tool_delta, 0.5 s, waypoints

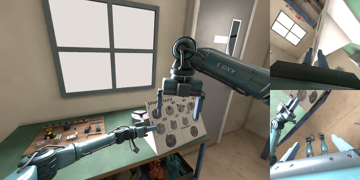R 146 184 334, 0 100 0, 99 0 -17, 110. L 110 386 536, 92 6 39, -37 49 79, 20. Base. Head 9 16. Camera 516, 0 28 96, 100 0 0

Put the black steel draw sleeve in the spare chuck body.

R500500500 L480493414499500499500 B500500500
